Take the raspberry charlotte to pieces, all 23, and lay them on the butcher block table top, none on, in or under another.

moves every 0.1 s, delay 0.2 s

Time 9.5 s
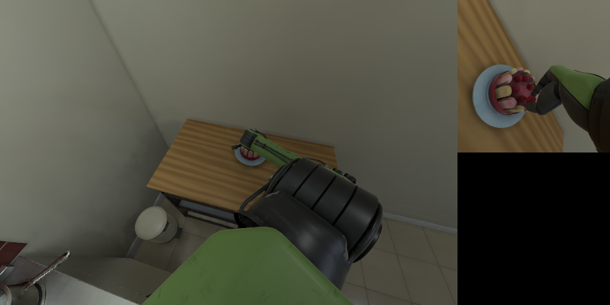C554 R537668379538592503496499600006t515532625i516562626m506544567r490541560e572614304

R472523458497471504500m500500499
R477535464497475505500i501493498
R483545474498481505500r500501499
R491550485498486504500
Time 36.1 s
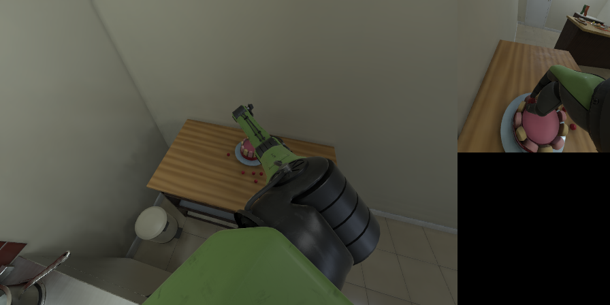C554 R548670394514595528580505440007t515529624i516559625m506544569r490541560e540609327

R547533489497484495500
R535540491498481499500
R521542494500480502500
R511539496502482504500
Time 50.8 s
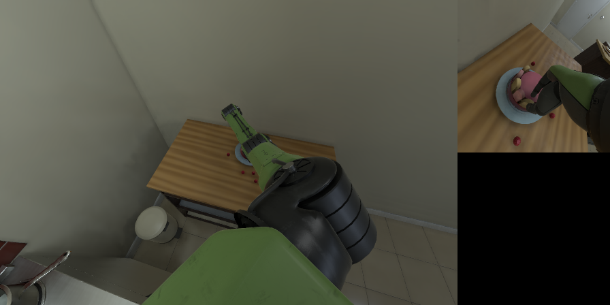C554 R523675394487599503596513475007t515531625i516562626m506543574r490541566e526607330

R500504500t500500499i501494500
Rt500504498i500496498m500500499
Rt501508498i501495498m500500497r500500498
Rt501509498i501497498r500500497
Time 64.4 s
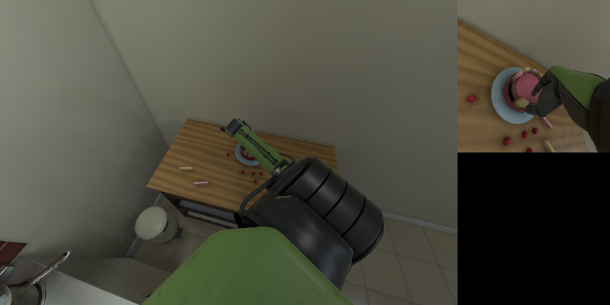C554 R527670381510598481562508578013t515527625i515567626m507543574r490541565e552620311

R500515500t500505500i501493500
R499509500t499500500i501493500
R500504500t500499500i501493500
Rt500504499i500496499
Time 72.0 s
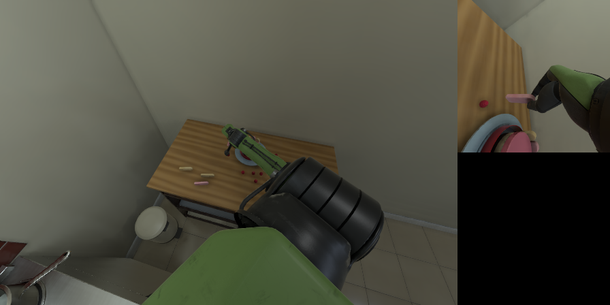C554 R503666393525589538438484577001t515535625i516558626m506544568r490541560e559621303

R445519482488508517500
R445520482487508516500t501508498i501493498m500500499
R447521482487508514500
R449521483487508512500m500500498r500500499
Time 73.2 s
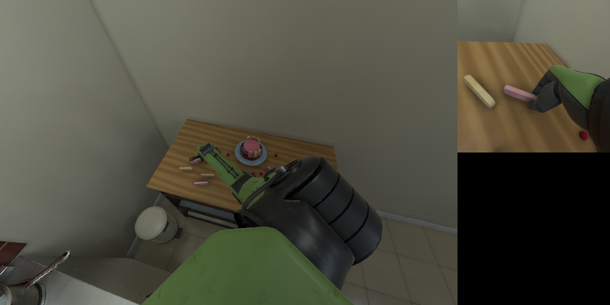C554 R460697378490599497469500595001t515536625i516558626m506544567r490541559e517628301

hold
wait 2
R500501500t500504499i500497499
Rt500501500i500499500
Rt500498500i500501500
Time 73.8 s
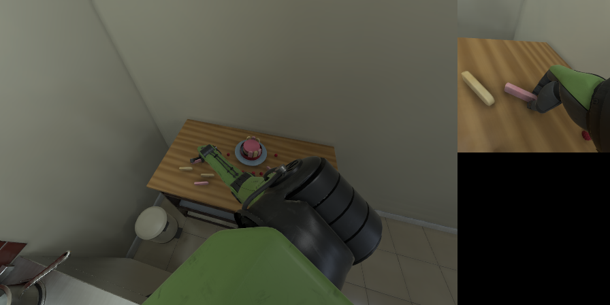C554 R460699379490599497469500595001t515535625i516558626m506544567r490541560e516627302

R500497500t500497500i500502500
R502488500t500496500i499504500
R508479502501501499500t500493500i499507500m500500501r500500501
R525475509503500495500m500499503r500499503
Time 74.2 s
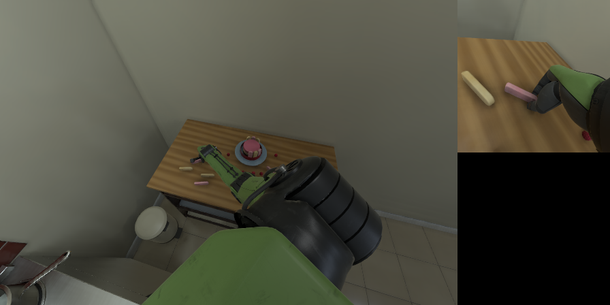C554 R460699379490599497469500595004t515533625i516560626m506544568r490541560e516627302

R542476515505500491500m500499504r500499504
R552479519505500489500m500499504r500499504
R557481521505501488500m500500502r500500503
R558482522505501487500m500500502
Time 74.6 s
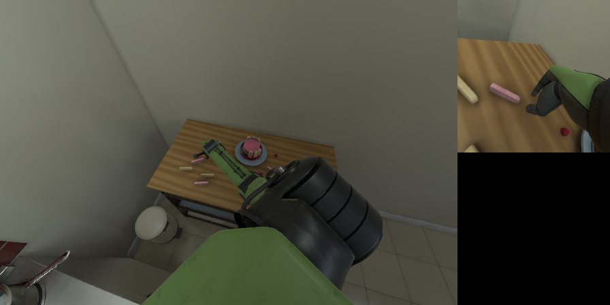C554 R471689383497600501469498595013t514527625i515566626m507543570r490540563e525628302

R557482522504501487500m500501502
R558482522504502486500
R558482522503502486500
R559482522503502486500
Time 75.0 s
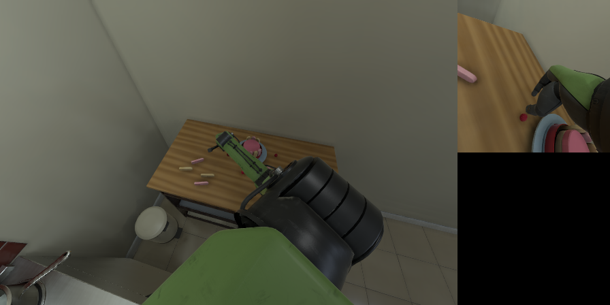C554 R495682392515599508470497595013t514526625i515567626m507543573r490540565e540626306

R557482522503502486500t501500499
R552484520503502488500
R543486516502502490500
R526492509501502494500
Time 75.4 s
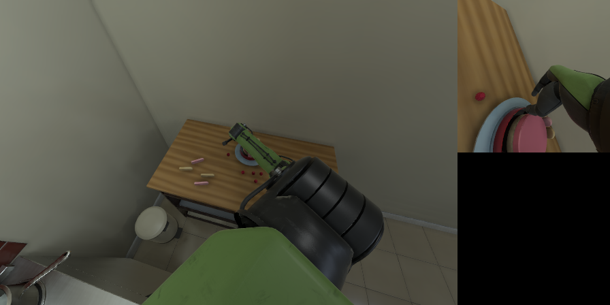C554 R520674401535593512472498596014t515527625i515567626m507544574r490540566e552619311

R510496503
hold
R500499500
R500501500t500503500i501494499
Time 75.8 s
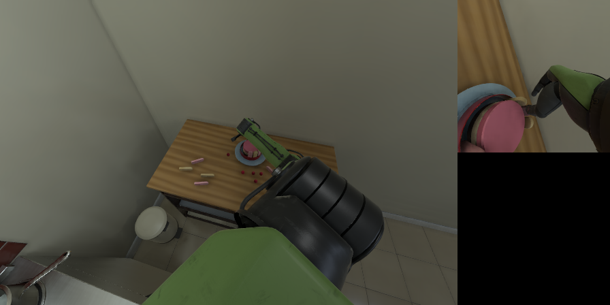C554 R532671405543589512474499597014t515527624i515567626m507544574r490540566e556616314

R501509501499499500500t500504500i501493499
R501516501499499501500
R501516501t500503500i500496500
R500512500499500501500t500503500i500497500
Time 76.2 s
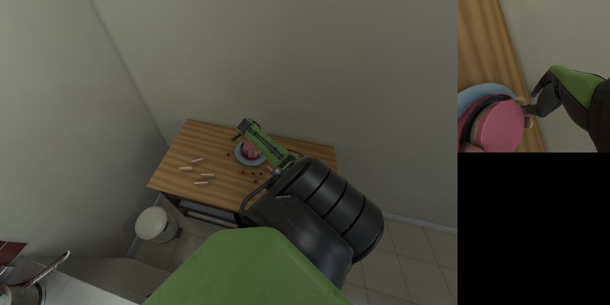C554 R532672406543589512474499597009t515529624i516562625m507544574r490540566e556616314

R499507500t500503500i500497500
Rt499504500i500496500
hold
Rt501501500i500499500
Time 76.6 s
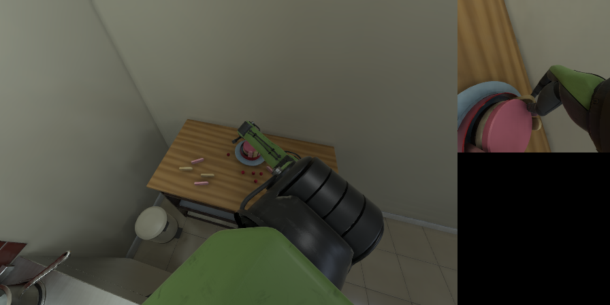C554 R532677406542590511473500596004t514532624i516558625m507544574r490540566e554617314

R501502500t502505498i501496498m500500498r500500499
Ri501495498m500500497r500500497
R501499499t502507498i501494498m500500497
R501483499502500499500t502506499m500500497r500500497
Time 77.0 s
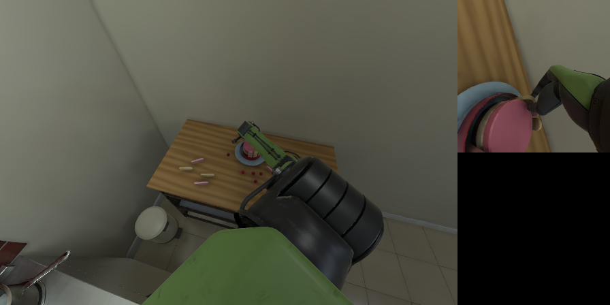C554 R532677406542590511473500596002t514533624i516557625m507544573r490540565e554617314

R499467500504502499500t501505500i500495499m500500497r500500497
R489461499506505504500i501496499m500500497r500501498
R479469496507507511500
R467491495505509519500
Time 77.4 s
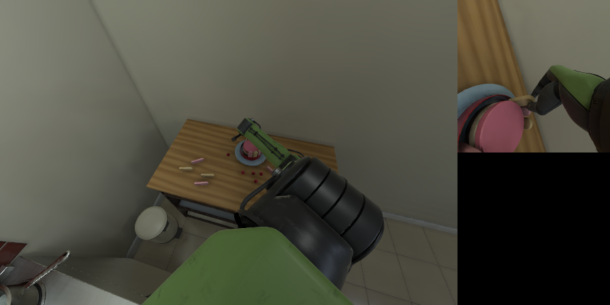C554 R532668406542590514475497597002t515533624i516556625m507544569r490541561e557616314

R459514496503510524500t501505498
R455527496500511527500
R456530496499512527500t501504499
R457530495498513526500
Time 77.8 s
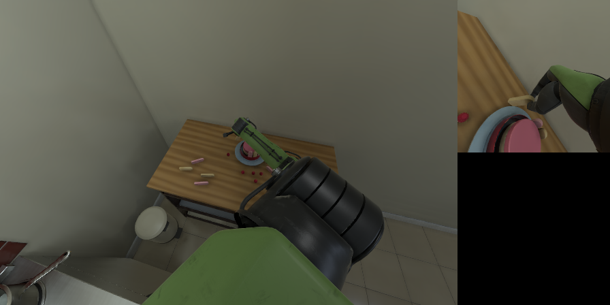C554 R516668404517597515491486599002t515534624i517557626m507544568r490541560e555617313

R460531495497513525500t501505499i500495498
R471535496496514522500r500500499
R485538497495514517500t501506498i501494498m500500499
R497537498495510511500
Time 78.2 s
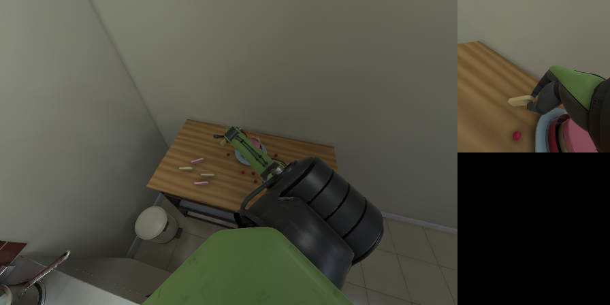C554 R498681402483598512515491598002t515533624i516556625m507544568r490541560e543623310

R504532498497506506500
R506525498
R505518499t500505499i500496499
R503510500500500500500
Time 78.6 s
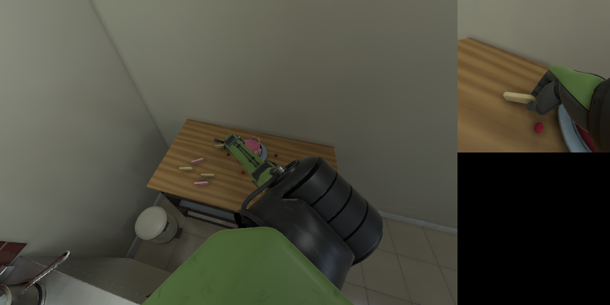C554 R496696401470595509529500596002t515533624i517556625m507544567r490541560e535623311

R501503500
Rt501504499m500500501r500500501
hold
hold
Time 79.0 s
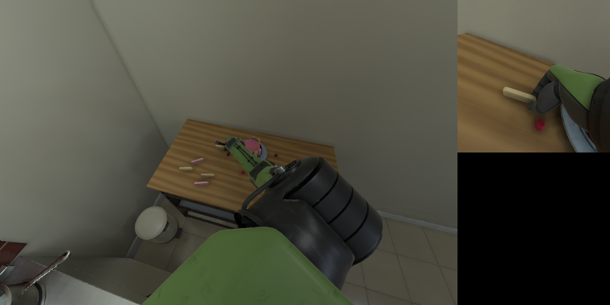C554 R497699401470595509529500596002t514534624i516557626m507544567r490541560e533623312

hold
R500500500t500502499i500497499
R500501500t500501500i500501500
R500500500t500499500i500502500
R500498500t500497500i500503500
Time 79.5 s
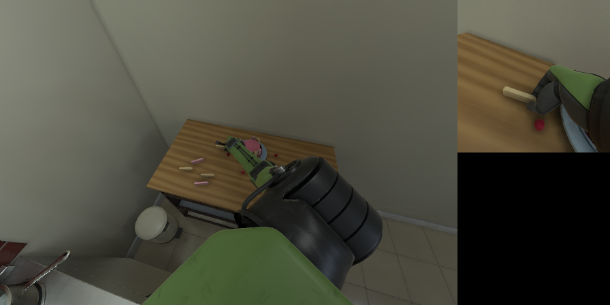C554 R497699401470595509528500596002t515533624i516557625m507544568r490541560e533623312

R500488500501499498500t500496500i499504500
R502475501501499496500t500493500i499508500m500500501r500500501
R513464502501498491500t500496500m500499503r500499503
R525460502500496485500m500499504r500499504
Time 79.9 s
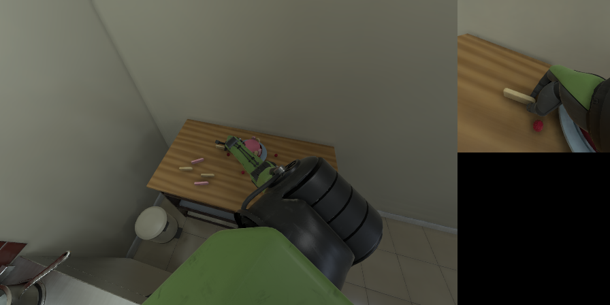C554 R497696401472595509528499596008t515530624i516561626m507544568r490541561e534623311

R540464504497497480500r500499504
R551471507494500477500m499500502
R557476509493502477500m499500502
R558478509493502478500
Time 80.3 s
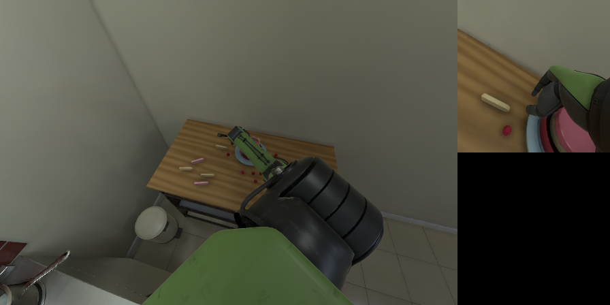C554 R511681403494600507524495597013t515527624i515567626m507543572r490540565e545621312

R554480507493502481500
R546484505494502485500
R528490503497501491500
R511496501
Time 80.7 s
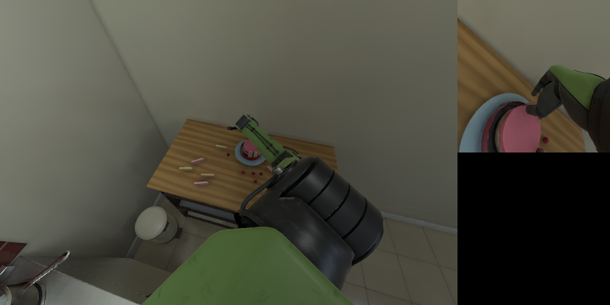C554 R535672405523597496525498597013t515527624i515567626m506543574r490540566e552615317

hold
hold
R500508499499500501500t500504500i500495500
R500516499t500505500
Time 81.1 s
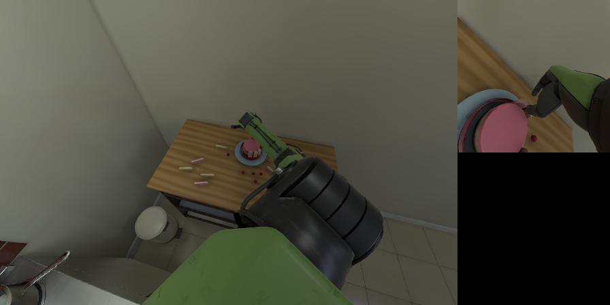C554 R540670406528596495526498597013t515527624i515567626m506543574r490540566e554613319

R500517499499499502500i500494500
R500512500t500504500i500494500
R500507500t500504500i500494500
Rt500504500i501494500
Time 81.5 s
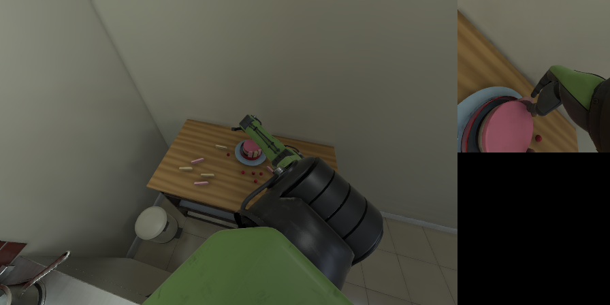C554 R540676405526596493525500597006t515531624i515562626m506543574r490540566e552614318

R500502499t501505500i501493500
Rt502502499i501496498
Rt502505498i501493497m500500498r500500498
Rm500500497r500500497
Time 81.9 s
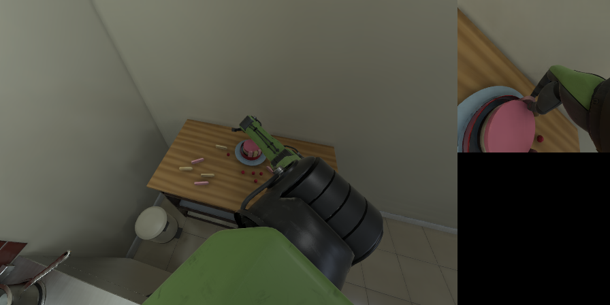C554 R540677406526596494525500597002t514533625i516557627m506543574r490540566e552614319

R501498500t502508499i501492498
R500482500501501498500m500500497r500500497
R500462499503501496500t502506499i501494498m500500497
R497450497506499496500i501494498r500501498
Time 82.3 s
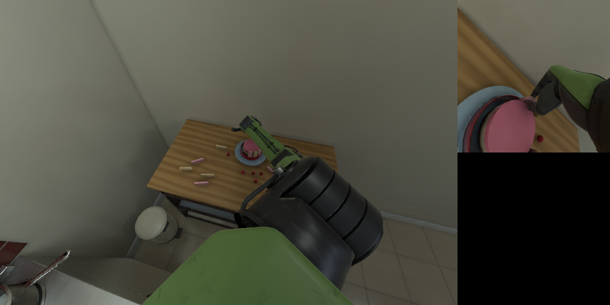C554 R540676405526596493525500597001t514533624i516556626m506543571r490540563e552614319

R491452492508495497500t501506498i501493498m500500498
R474473481508491503500t501507498r500501499
R458498470506487509500m500501498r500501499
R449516464505486514500
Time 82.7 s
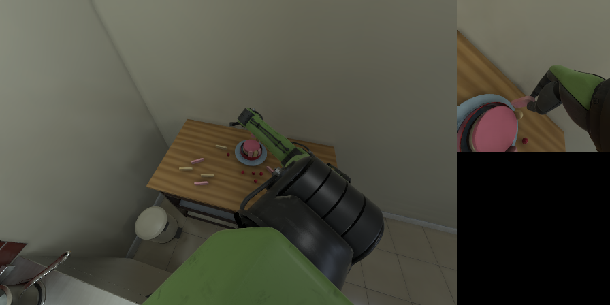C554 R537657404530595504521489597002t514533625i516556626m506544568r490541560e560611318

R448523464503487518500
R448527464502489520500
R448528464501490522500
R448528464500493524500
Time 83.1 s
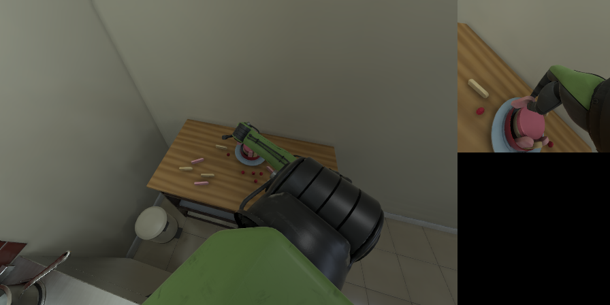C554 R517663390508599514505485599002t514533625i516556626m506545567r490542560e565616307

R449528465498496525500
R449529465496499525500
R451530466495501524500
R461533472493504520500
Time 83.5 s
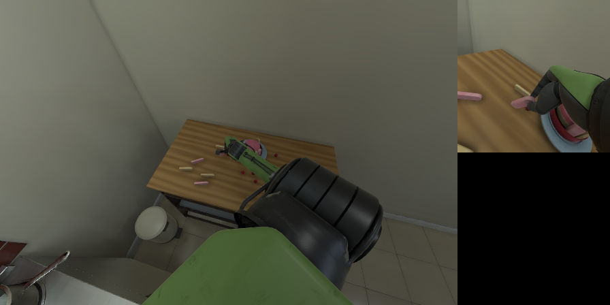C554 R494674376474596513501487599002t514533625i516556626m506545567r490542560e561625294

R474536480493505514500
R488537489494504508500
R500536496496503503500
R505529499t500506499i501494498
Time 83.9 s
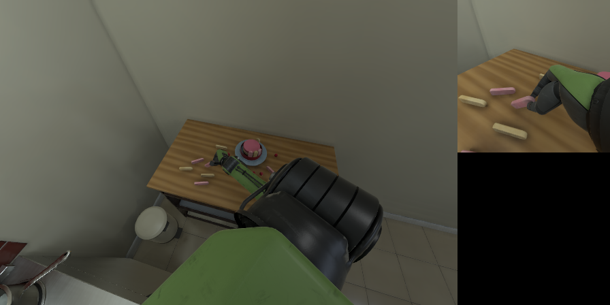C554 R479688365451587507508497600002t514533625i516556626m506545567r490542560e551632284

R504521499m500499501
R502511499500500500500
R501504500r500500501
hold
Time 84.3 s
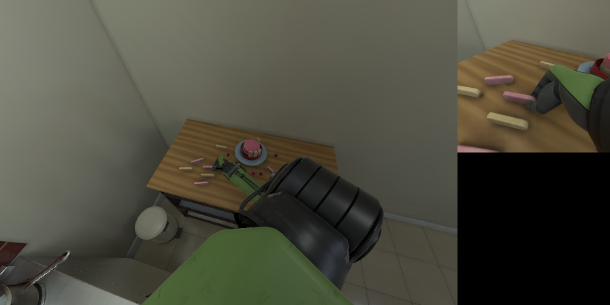C554 R480699364450587505510500599002t514533625i516556626m506544567r490542560e546633283

hold
Rt501504499i501496499
R500502501t500502500i500499500
R500501501t500499500i500501500
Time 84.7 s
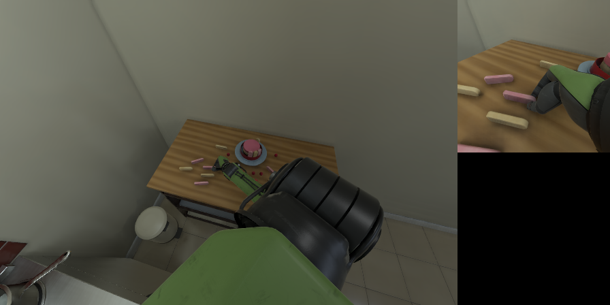C554 R481699365450586505510500599001t514533625i516556626m506544568r490542560e546633283

R500499501t500498500i500502500
R502490501500500499500t500496500i500503500
R506480502501500497500t500495500i499504500
R520473506501499492500t500493499i499510499m500500502r500499502
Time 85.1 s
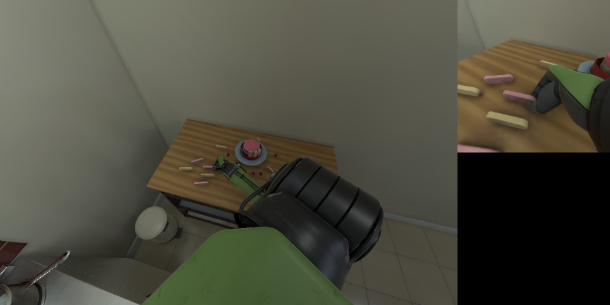C554 R481699364450587505510500599004t514532625i516558626m506544568r490542560e546633283

R534472509501499485500t500496499i499508499m500500505r500499504
R543473512500500481500t500499499m500500505r500499504
R546476513498502479500m500499503r500499503
R548478514497504477500m500500502
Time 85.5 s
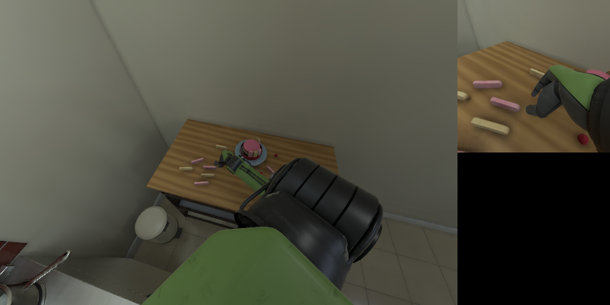C554 R491688368464593506509497600014t514526624i515566625m506544571r490541563e554630285

R549478515496505477500r500500501
R550477515496507477500
R551476515496508478500
R547479514496508480500
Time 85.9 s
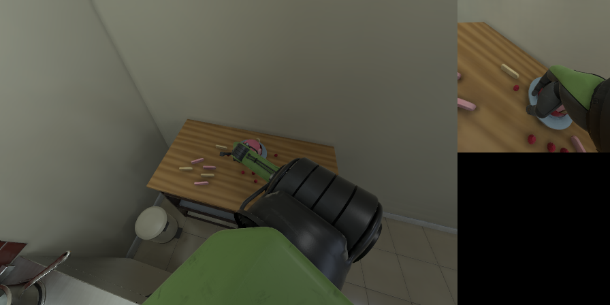C554 R513679373495600503514498599014t514527624i515567625m506543574r490540565e564624293

R539483512497508484500
R524489508498505491500
R510495503499502496500i500499500
hold
